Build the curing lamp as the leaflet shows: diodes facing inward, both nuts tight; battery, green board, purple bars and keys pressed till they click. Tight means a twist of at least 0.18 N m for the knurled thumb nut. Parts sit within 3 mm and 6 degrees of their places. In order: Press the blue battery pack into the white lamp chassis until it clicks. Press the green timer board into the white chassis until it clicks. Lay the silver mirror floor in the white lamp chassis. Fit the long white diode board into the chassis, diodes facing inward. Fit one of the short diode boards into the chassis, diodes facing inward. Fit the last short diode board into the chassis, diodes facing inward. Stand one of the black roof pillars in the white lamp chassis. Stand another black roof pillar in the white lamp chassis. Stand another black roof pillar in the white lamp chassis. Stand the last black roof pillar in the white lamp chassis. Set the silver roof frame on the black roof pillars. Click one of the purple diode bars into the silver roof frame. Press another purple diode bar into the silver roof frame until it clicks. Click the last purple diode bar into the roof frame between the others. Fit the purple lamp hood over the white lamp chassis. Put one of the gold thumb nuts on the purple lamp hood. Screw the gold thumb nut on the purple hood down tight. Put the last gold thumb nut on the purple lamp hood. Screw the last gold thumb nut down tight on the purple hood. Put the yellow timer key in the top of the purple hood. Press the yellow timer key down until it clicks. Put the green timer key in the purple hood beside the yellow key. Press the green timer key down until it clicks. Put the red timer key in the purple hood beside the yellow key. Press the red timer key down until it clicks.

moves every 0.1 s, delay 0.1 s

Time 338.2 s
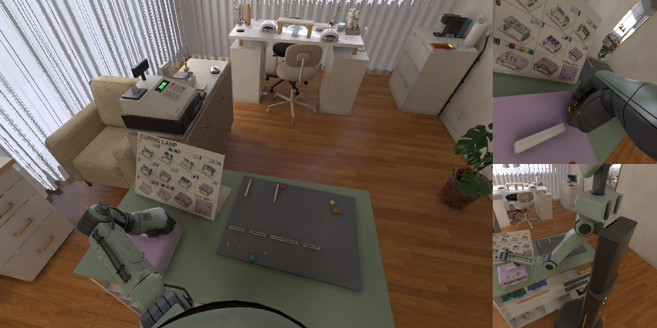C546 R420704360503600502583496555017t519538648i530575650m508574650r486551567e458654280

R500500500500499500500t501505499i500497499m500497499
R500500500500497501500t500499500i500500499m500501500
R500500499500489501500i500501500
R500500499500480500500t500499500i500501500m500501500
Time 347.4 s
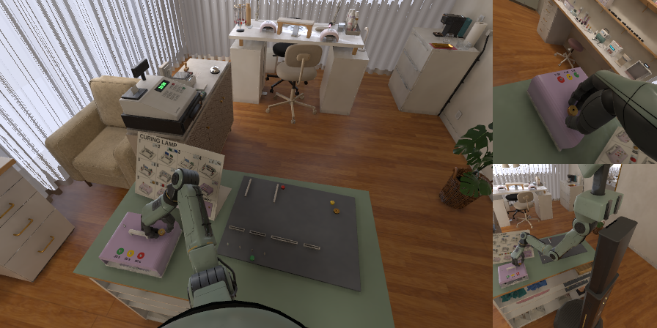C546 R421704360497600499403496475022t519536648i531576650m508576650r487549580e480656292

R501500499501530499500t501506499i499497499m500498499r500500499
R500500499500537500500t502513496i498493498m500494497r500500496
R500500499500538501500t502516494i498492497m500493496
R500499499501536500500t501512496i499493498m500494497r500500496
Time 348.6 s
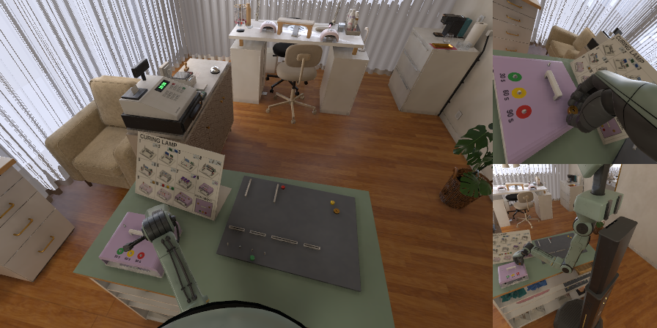C546 R421704359499600502465497594017t519538648i531574650m508575650r487550570e484667263

R500500500500531500500t501504499i499498499r500501499
R499500500500533499500t501503499m500498499r500500501
R499500500500535499500t500502499i499499499m500499499r500500503
R499500500500535499500t500501499r500499504
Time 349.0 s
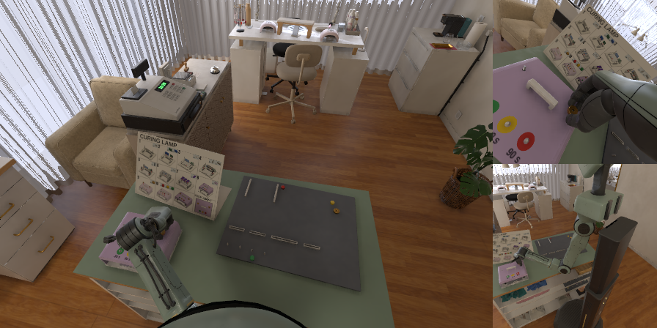C546 R420704360500600503514497599018t520537649i531574650m508575650r487551569e476665266

R499500500500537499500t500503499i500498500
R499500500500541500500t501507498i500496499m500496498
R499500500500541500500t502513497i499494499m500494498r500500499
R499500501499539499500t502515496i499493498m500493497r500501497
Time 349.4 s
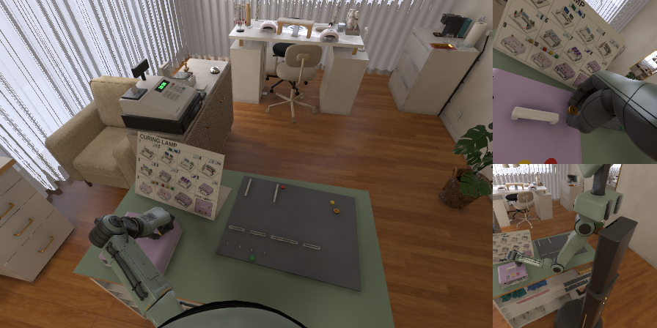C546 R420704360501600503567497574018t519537648i531574650m508575650r487550572e463658275

R499499501499530499500t502514496
R500499500499514500500t502512497r500501497
R500499500t502511497i499494498m500494498
Rt502510497i499495498
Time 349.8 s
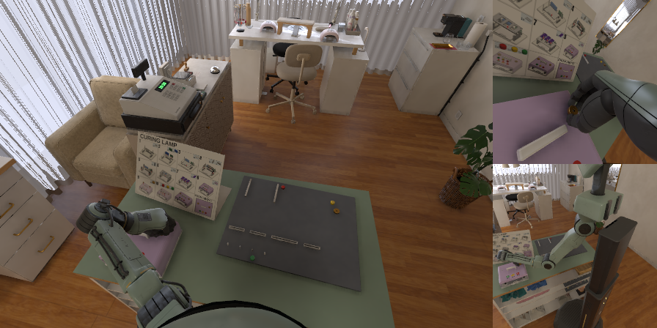C546 R420704359503600502588496547017t519538648i531574650m508574649r486551569e456652281

Rt502505499i499497499m500497499r500501499
R500500500499499500500t501503499i500498499m500498499
R500500500500497500500t499500500i500499500m500500499r500500501
R500500500500491500500i500501500m500501500r500499501
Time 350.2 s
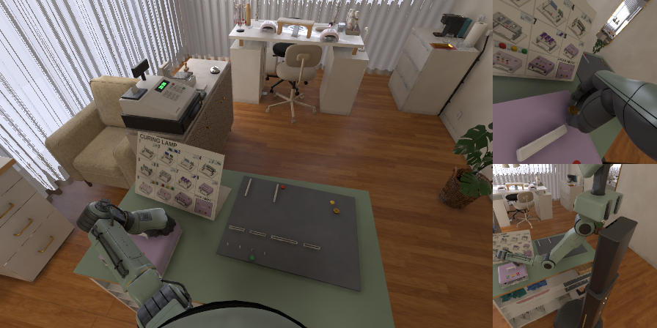C546 R420704360503600501588497548018t519537648i531574650m508575650r486552567e457653281

R500499499500483500500t500499500
R500500499500473500500i500501500m500501500
R501501499500464500500t500499500i500501500m500501500
R501500499500460500500t500498500i500502500m500502500
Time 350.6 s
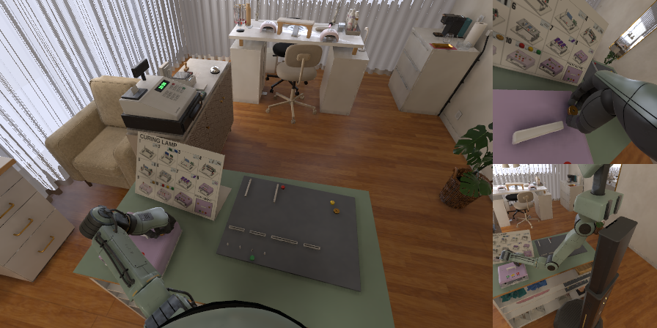C546 R420704360503600502567497574021t519536648i531576650m508576650r486551568e465659273

R501500499500460501500m500502500
R502500500501462501500t500499500
R502501500501464501500i500501500r500499502
R501501500500466501500r500498506
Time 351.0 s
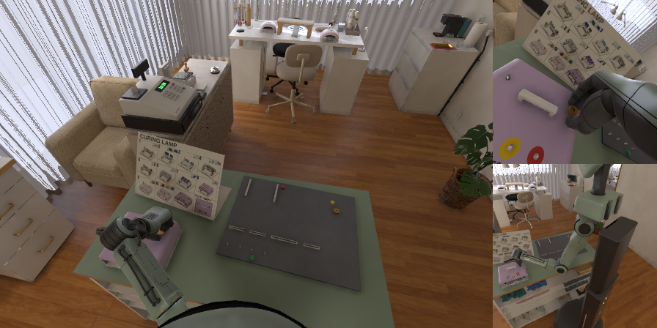C546 R420704359501600503514497599025t519534648i531578650m508579650r486551569e478665265

R501500500500468501500t500499500r500499506
R501500501500470501500r500499507
R501500501500471501500r500499506
R501500501500470501500
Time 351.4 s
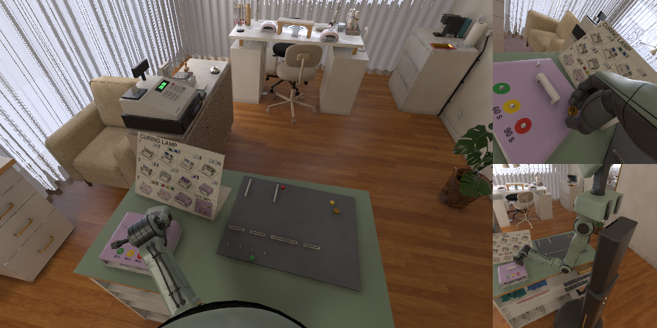C546 R420704360500600503466497594026t519534648i531578650m508579650r487549576e484667263

R501500501500470501500
R501501501500471501500
R501500501499471501500
R501500501499469500500
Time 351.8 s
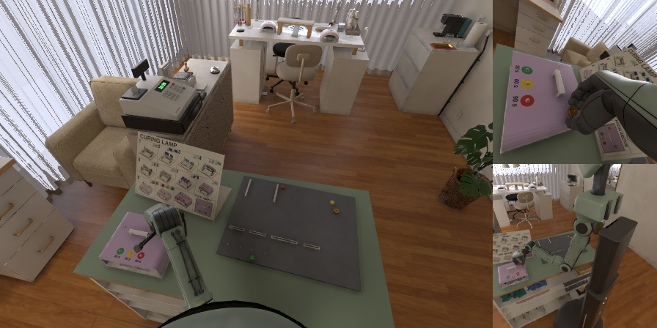C546 R420704360498600503428496569026t519534648i531578650m508579650r487548579e486666267

R501500501499467500500
R501501501499466500500
R500500501499464500500
R500500501499463500500
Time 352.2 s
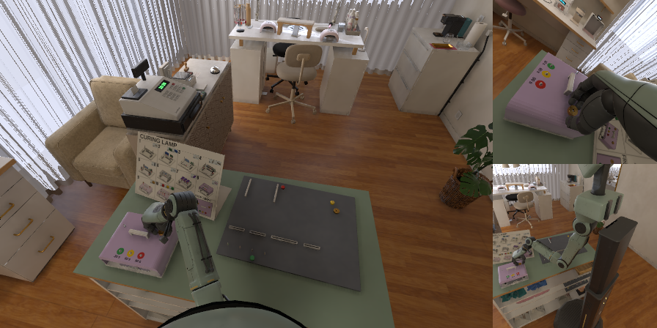C546 R421704360498600502403497525026t519534648i531578650m508579650r487548579e484662280

R500500502498462500500
R500499502498463500500
R500499501499477500500
R501499500499492500500
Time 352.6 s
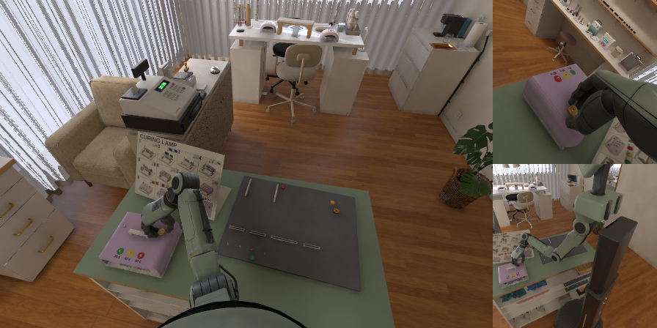C546 R421704360497600500404497472026t519534648i531578650m508579650r487548579e479654294

hold
Ri499500500
R500500499t501500500i499498500m500499500
R499501499500502500500t501504500i500496500m500496500
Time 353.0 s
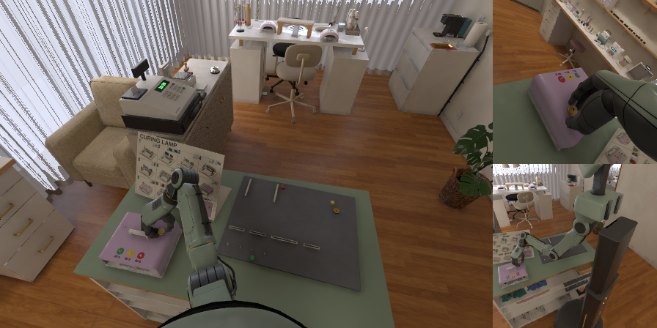C546 R421704361497600499405497469026t519534648i531579650m508578650r487548579e479654295

R500501499500505500500
R500500499500513499500i500501500
R501499500500522500500t500504499i499497499m500499499
R501500499500530500500t501512496i498493497m500495497r500500497
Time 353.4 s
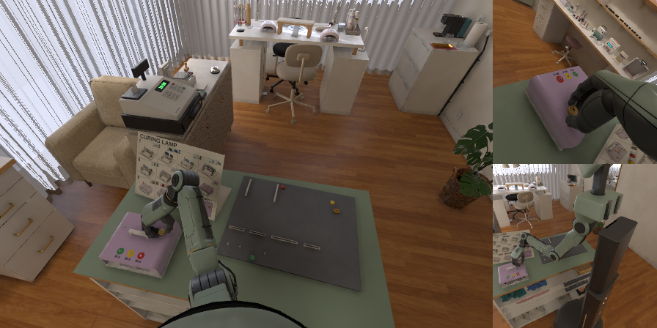C546 R421704360497600499401497483021t520536648i531577650m508575650r487548579e481657289

R500500498500536500500t502519494i498489497m500491496r500500496
R500500498501537500500
R500499499501536500500t503520494i499489497m499490496r500500497
R500499499501535500500t503519494r500500497
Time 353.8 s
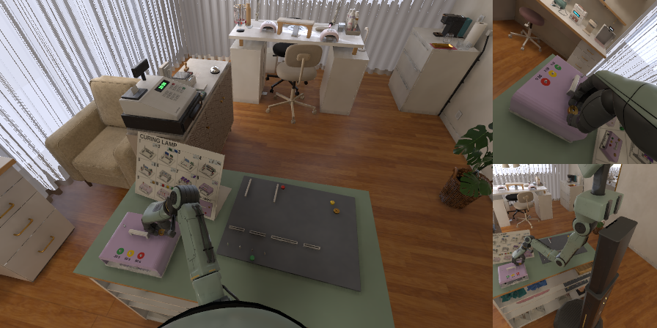C546 R421704360497600501407497536017t519539647i530575650m508575649r487548576e485664274

R499500499501533500500t503517494i499490497m499491496r500500497
R499500499501531500500t503515495i498491497m500492497r500501497
R499500499501530500500t503512496i498493497m500494497r500501497
R499500500501530500500i498493498m500494498r500501497
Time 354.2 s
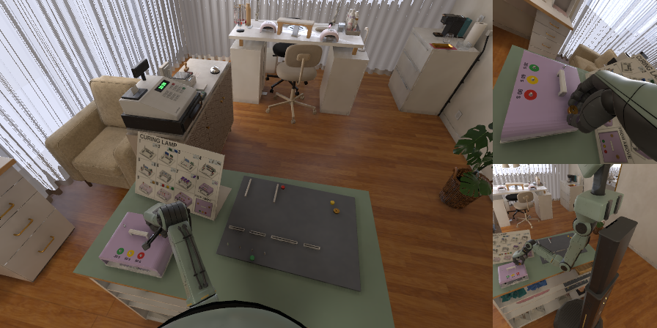C546 R421704360498600502439497579017t519539648i531575649m508574649r487549571e486667264

R499499500500530499500i499493498r500501497
R499499500500530499500t502515496i499492498m500493498
R499500500501530500500t502515495i499491497m500492497r500501498
R499500500501531500500t502516495i498489497m500491497r500502499
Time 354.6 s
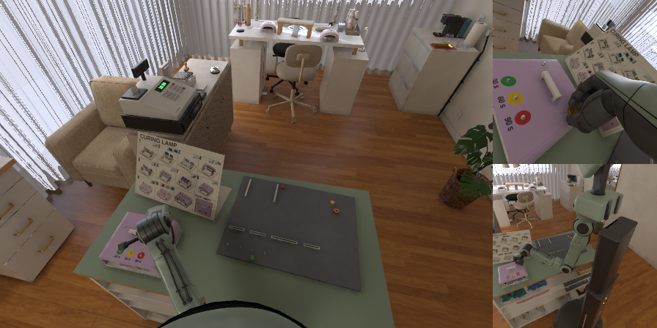C546 R421704359499600503476497597017t520539648i531575650m508574649r487550568e483667263

R499500500500533499500i499490497m500492497
R498500500500535499500
R498500500500536499500t502514496i499491498m500493497
R498500501499538499500t502513496i498492498
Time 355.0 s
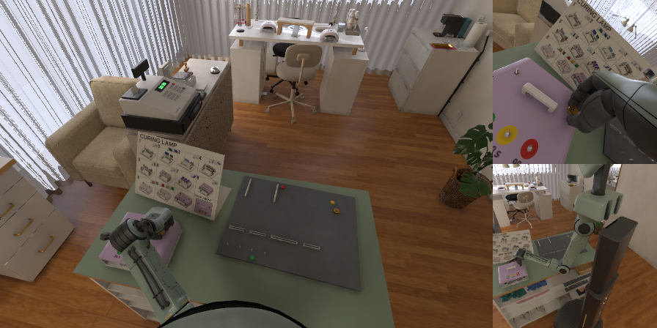C546 R420704359500600504527496596016t519539648i531574649m508574649r487552568e474664267

R498500501499540499500t502513497i498493498
R498500501499541499500t502512497i498494498m500494498
R499499501499537499500t502511497m500495498
R499499500499522499500t503510497i499495498
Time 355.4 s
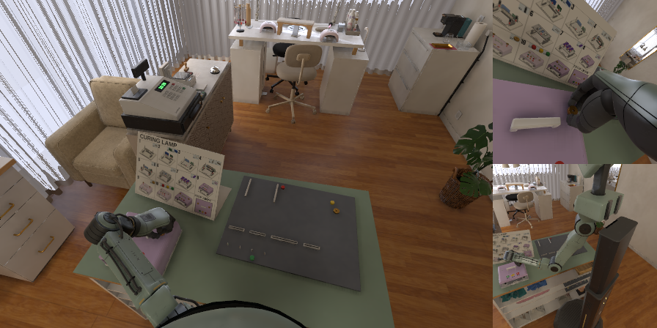C546 R420704360502600503577497564017t519538648i531574650m508574649r487552568e460655279

Rt503509498i499496499
Rm499496499
Ri499495499m499495498
Rt501507499i500496499m500497499
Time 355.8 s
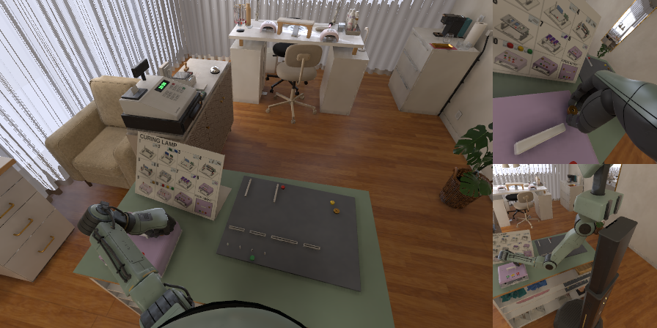C546 R420704360503600502584497554018t520538648i531575650m508574650r487552568e458654280

R500500500500498500500t500502499i500499499m501499499
R500500500500494500500t500499500i500500499m501500500
R500500500500485500500i500501500m500501500
R500500500500475500500t500499500m500501500
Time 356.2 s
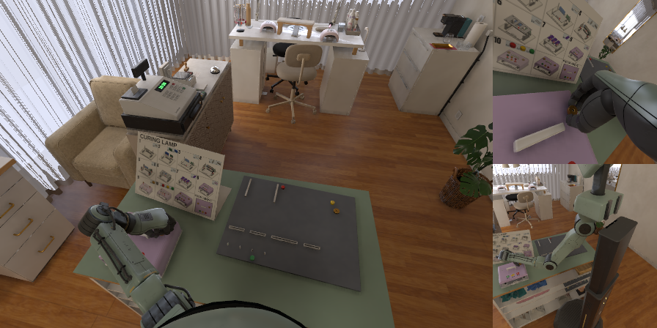C546 R420704360503600502580497560020t520537648i531576650m508575650r487552568e460656278

R500500499500467500500t500499500i500501501m500501500
R501501499500462500500t499498500i500502500m500502500
R501501499500461501500
R502500500500463501500m500501499
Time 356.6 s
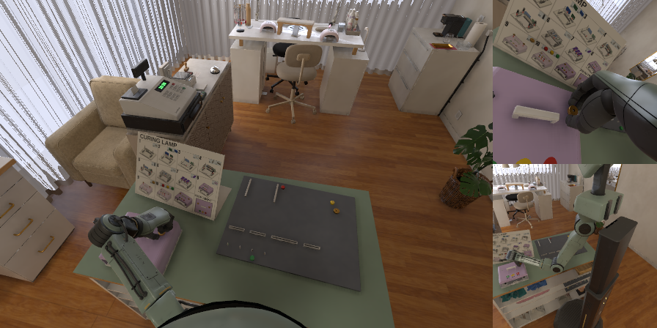C546 R420704359502600502539497592023t520535648i531577650m508577650r487552568e473663268

R502500500501465501500
R501500500501467501500r500500501
R501501500500468501500m500501500r500498505
R502501500500469501500t500499500m500501501r500497508
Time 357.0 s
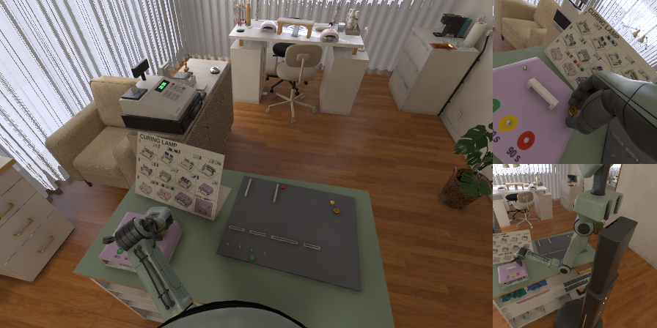C546 R420704359500600503481497598025t519535648i531578650m508578649r487551569e482667263

R502501500500470500500r500497508
R501500501500470500500i500501500r500499506
R501500501499471501500r500500504
R501501501499471501500r500500503
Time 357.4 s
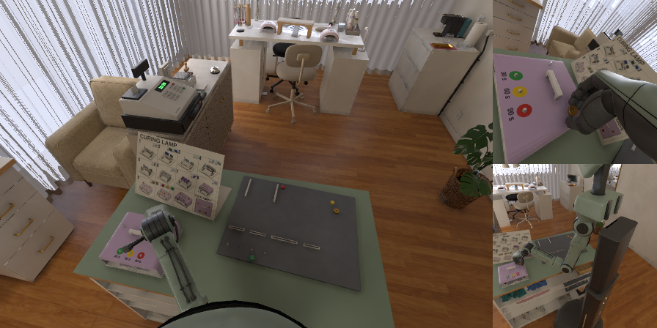C546 R421704360499600503444497583026t519534648i531579650m508579650r487549577e486667264

R501501501499470501500
R501501501499469500500
R501500501499467500500
R500500501499465500500
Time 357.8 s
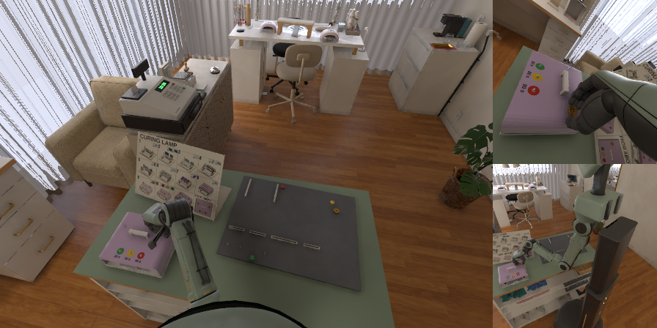C546 R421704360498600502412497548026t519534648i531579650m508579650r487549580e485664273

R500500501499463500500
R501500501499462500500
R500500501498460500500
R500500501498465500500
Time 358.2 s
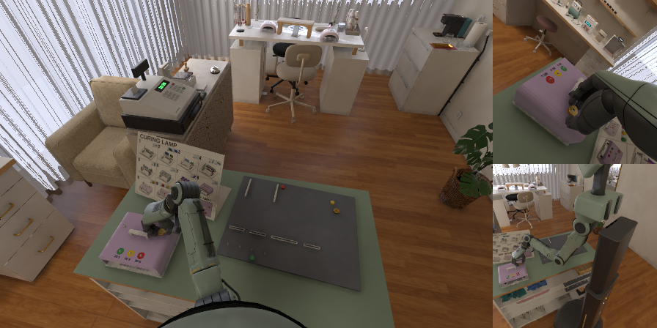C546 R421704360497600501400497493026t519534648i531579650m508579650r487549580e481657289

R500499501499481500500
hold
hold
Rm500501500
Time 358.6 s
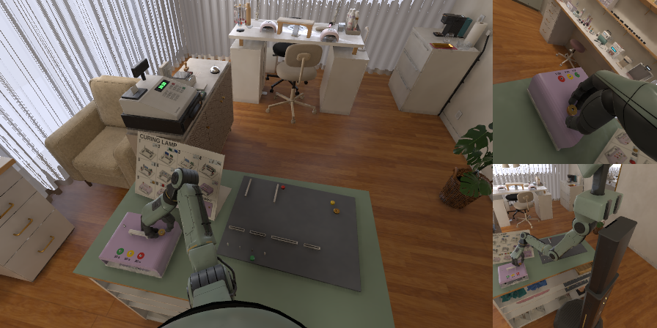C546 R421704360497600500405497469026t519534648i531579650m508578650r487549580e479654294

Rt500502500i500497500m500498500
R500501499499503499500t500504500i500495500m500496500
R500500498500508500500
R500500499500517500500t501505499i499498499m500498499r500500499
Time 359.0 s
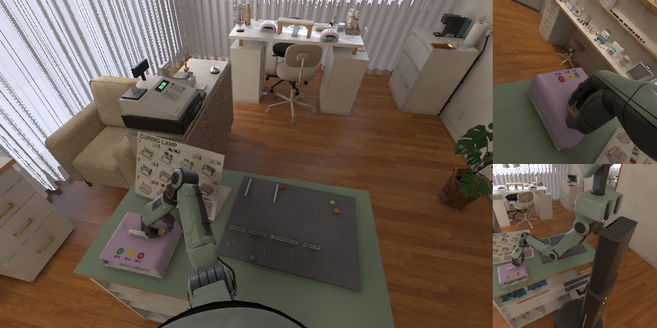C546 R421704360497600499404497472021t519536648i531576650m508576650r487549580e480655293

R501500499500526500500t502513496i499495498m500495497r500500497
R501500499500533500500t503518494i498492497m500493496r500500496
R500500499501537500500t503518494m500492496
R499499499501537500500t503518494i498490497m499491496r500500497
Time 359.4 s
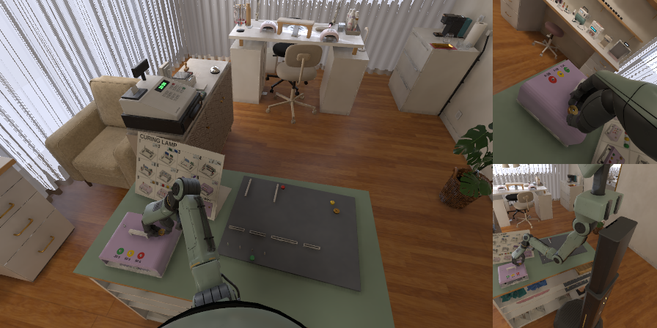C546 R421704360497600500401497514017t519539647i531575649m508575649r487549576e484662279

R499499499501535500500t502519493m499490496r500500497
R499499499501534500500t502520493i499488496m499489496r500500497
R499499499501532500500r500501497
R499499499501531500500t503520494i499489497r500501497
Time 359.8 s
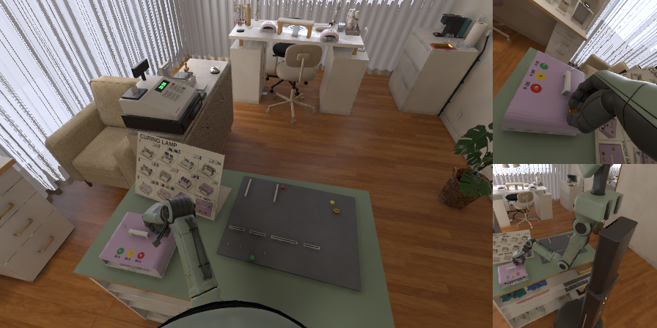C546 R421704359498600501422497563016t519540647i531575649m507574649r487549573e486666267

R499499499501530500500
R499499500500530500500t503518494i498491497m500491496r500501497
R499499500500530500500t503515495i498492497r500501497
R499499500501530499500t503513496i498493498m500493497
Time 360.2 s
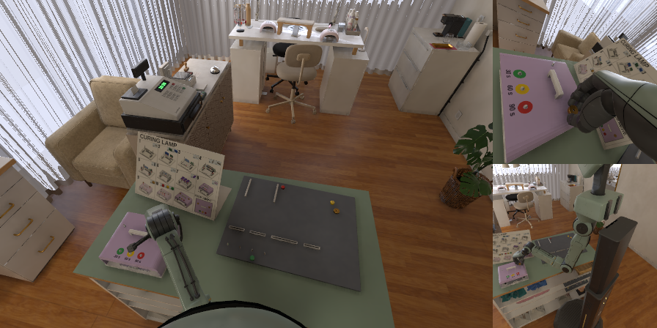C546 R421704359498600502458497591016t519540648i531574649m507574649r487550569e484667263

R499499500501530499500t502512497m500493498r500501498
R499500500500532499500t502511497i499494498m500494498
R499500500500534499500
R499500500500535499500t502510497i499494498
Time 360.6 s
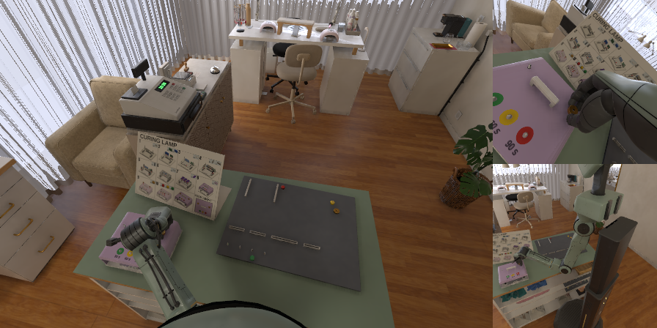C546 R420704359500600503505497600017t519539648i531575650m508575649r487551567e478665265

R499500500500537499500m500495498
R499500500500539499500
R499500500500540499500t502511497m500494498
R499500501499541500500
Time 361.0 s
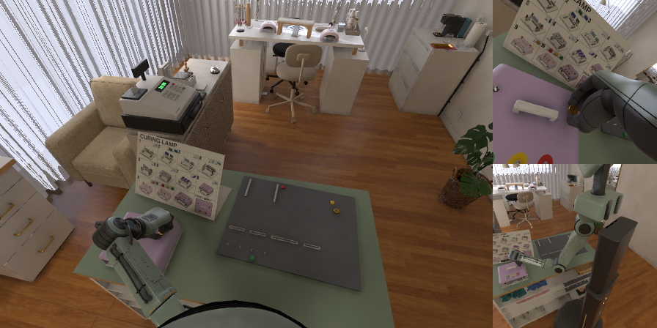C546 R420704359501600503559497581017t519539648i531575649m508575649r487551567e465659274

R499500501499532499500
R500499500499515499500
hold
hold
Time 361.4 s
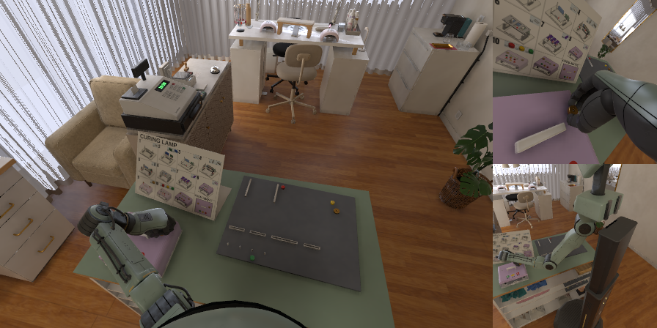C546 R420704359503600502584497554017t519539648i531575649m508575650r487551567e458654280

R500500500500498500500t502509498i499496499m500495498
R500500500500495500500t500503499i500498499m500499499
R500500499500486500500t499500500i500501500m500501500
R500500499500476500500t499499500
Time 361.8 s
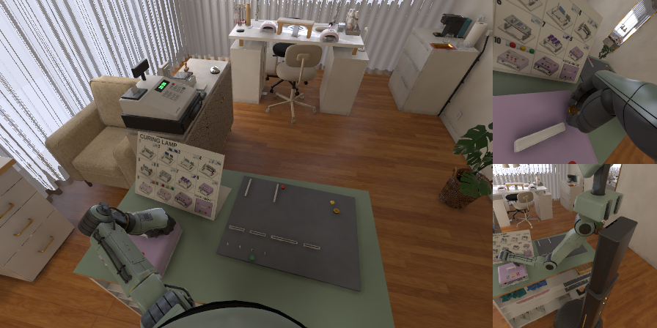C546 R420704360503600502580497559018t520538648i531575649m508575650r487551567e460656278

R501500499500468500500i500501500m500501500
R501500500500462500500t499499500m500501500
R501500500500461500500t499498500i500501500m500502500
R501500500501462501500
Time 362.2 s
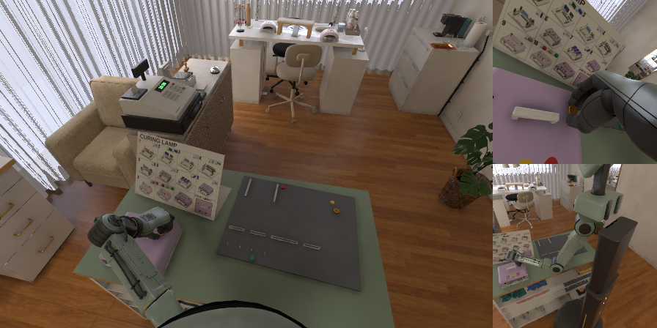C546 R420704359502600502541497591021t519537648i531577650m508577650r487551567e472663269

R501500500501464501500
R502500500500466501500t500499500m500501500r500499504
R502500500500468501500t501499500r500498506
R502501500500469501500r500499506
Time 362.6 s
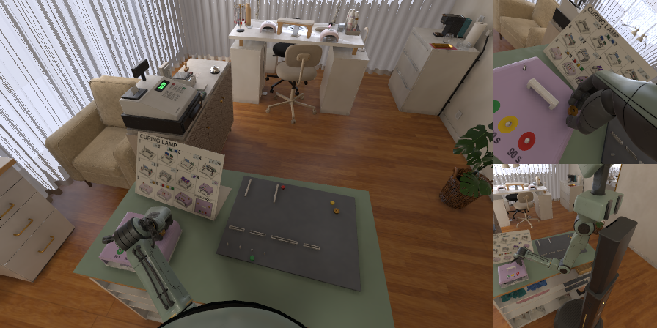C546 R420704359500600503488497599024t518535648i531578650m508578650r487551569e482667263

R501501501500470501500t501499500i500501500r500499507
R501500501500470501500r500499506
R501500501500470501500t500499501
R501500501500471501500
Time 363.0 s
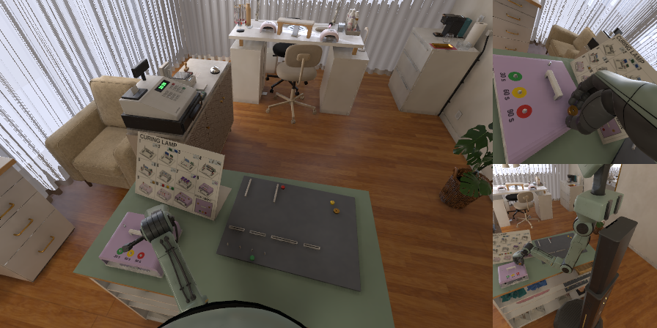C546 R421704359499600503445497583025t519534648i531579650m508579650r487549577e486667264

R501500501500470501500r500500502
R501501501499469500500
R500500501499468500500
R500500501499465500500
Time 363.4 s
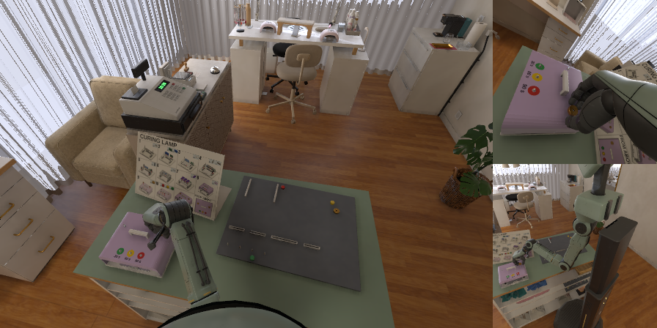C546 R421704360498600502413497549026t519534649i531579650m508579650r487549579e485665273

R500500501499463500500
R501500502499462500500
R500500501498460500500
R500499501498464500500
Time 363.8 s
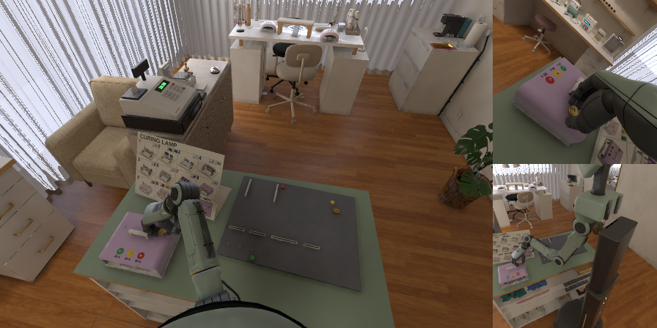C546 R421704360497600501400497494026t519534649i531579650m508579650r487549580e481657289

R500499501499480500500
R500499500499494500500
hold
Rm501501500
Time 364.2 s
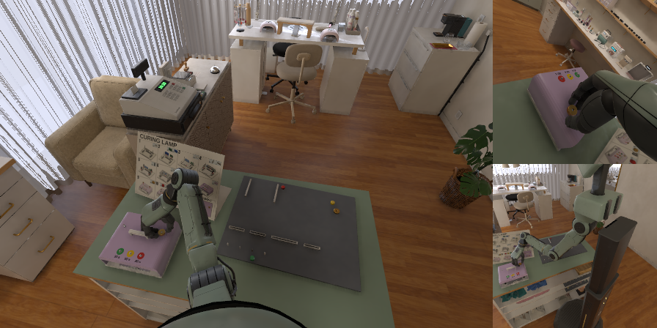C546 R421704360497600499405497469026t519534649i531579650m508578650r487549580e479654295

Rt500504499i500499500m501498500
R500501499500502500500i500496500m501497500
R500500498500507499500
R501500498500516499500i499500500m499500500
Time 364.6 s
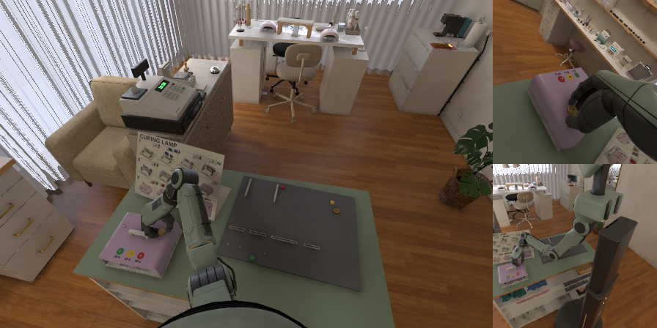C546 R421704360497600499404497472021t519536648i531577650m509576650r487549580e480655293

R501500499500525500500t501512497i499496499m499495498r500500498
R501500499500533500500t503522493i498492497m499490496r500500496
R500500499500538500500t503524492i499489497m500488495
R499500499501537500500m500488495r500500496
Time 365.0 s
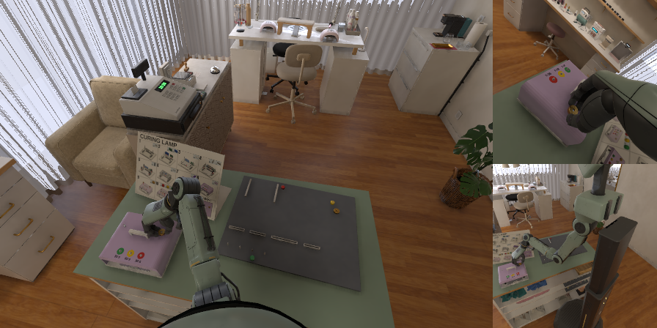C546 R421704360498600500401498513017t519540648i530576649m508575649r487549577e484662280

R499499499501535500500t502520494r500500497
R499499499501534500500t502518494i498491497m499490496r500500497
R499500499501532500500t502516495i498493497m499491496r500501497
R499499499501531500500t502514496i498494498m500492497r500501497
